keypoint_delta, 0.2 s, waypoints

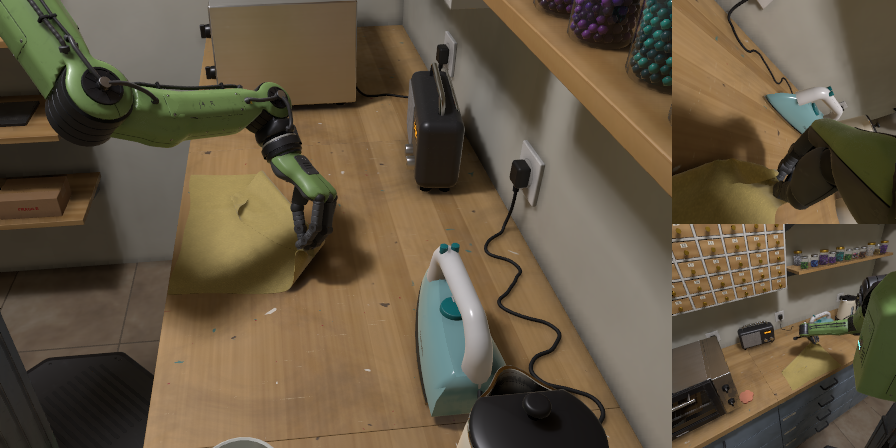R -50 630 812, -16 90 -40, 86 -7 -51, 0, tips 15 41 124, 21 55 125, 4 56 125, -13 51 122. Camera 692, 0 59 80, 100 0 0

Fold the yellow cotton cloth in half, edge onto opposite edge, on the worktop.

R482486503505496485515495486t500503499i500497499m500498500r500499500
